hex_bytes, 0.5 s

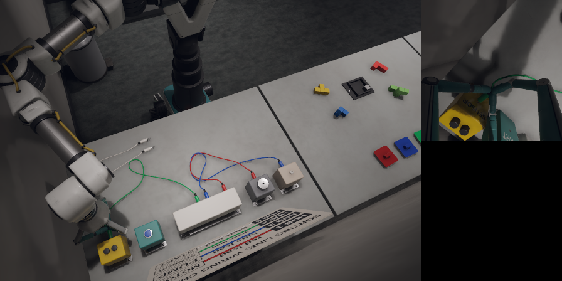R -269 896 110, 4 99 -9, 76 3 65, 1, tips 0 -8 166, 5 4 165, -4 5 165. Base. Camera 910, 4 90 43, 100 -5 0

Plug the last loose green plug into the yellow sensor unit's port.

7997D08127FF7FA750FFF800800800800800800800800800800800800
